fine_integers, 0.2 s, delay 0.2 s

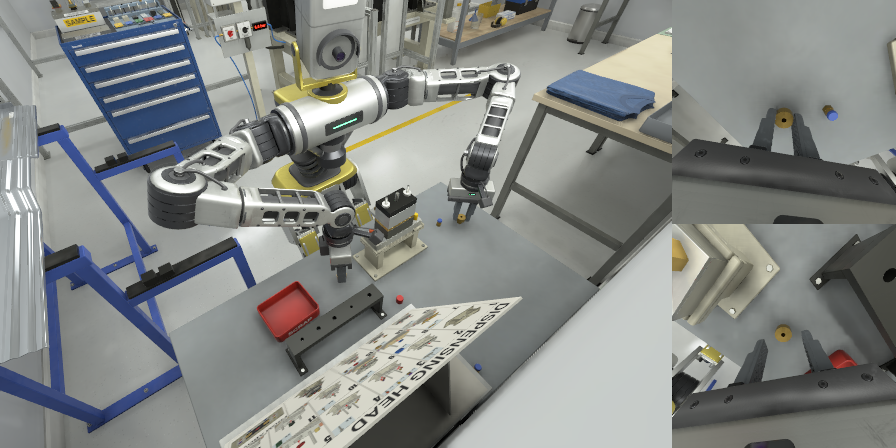R 329 -178 53, 0 0 -100, 86 -51 0, 49. L 375 223 29, 0 0 -100, -71 -71 0, 23. Base. Camera 722 -428 714, -58 36 -73, 57 82 -5
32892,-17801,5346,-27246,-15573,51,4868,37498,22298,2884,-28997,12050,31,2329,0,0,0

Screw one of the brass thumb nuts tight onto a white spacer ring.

32889,-17803,5350,-27241,-15570,56,4868,37173,20848,9530,-28990,12052,5,0,1,1,0
